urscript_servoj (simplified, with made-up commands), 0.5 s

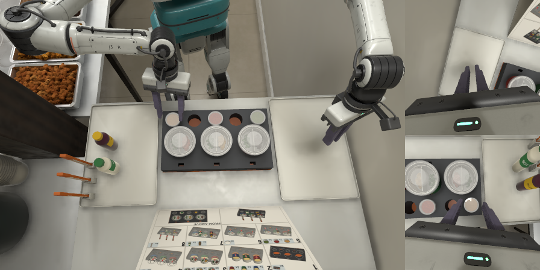R joints 106 43 -105 121 79 -86 105, 453 -194 108, 31 -16 -94, -44 -90 0, 60. L joints 106 18 -112 42 -75 77 -149, 694 240 167, 26 4 -97, 15 -99 0, 16. Torso joints 359. Camera 762 -165 807, -29 7 -96, 30 95 -2
right: servoj([1.8563, 0.7441, -1.8309, 2.1135, 1.3728, -1.4979, 1.8300])
right: rq_move(135)
left: servoj([1.8484, 0.3170, -1.9548, 0.7350, -1.3103, 1.3471, -2.6050])
left: rq_move(223)
set_torso([0.359])

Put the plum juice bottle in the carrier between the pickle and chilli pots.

right: servoj([2.0077, 0.9494, -1.7725, 2.1028, 1.5162, -1.6226, 1.6860])
right: rq_move(167)
left: servoj([1.8483, 0.3158, -1.9547, 0.7334, -1.3102, 1.3478, -2.6055])
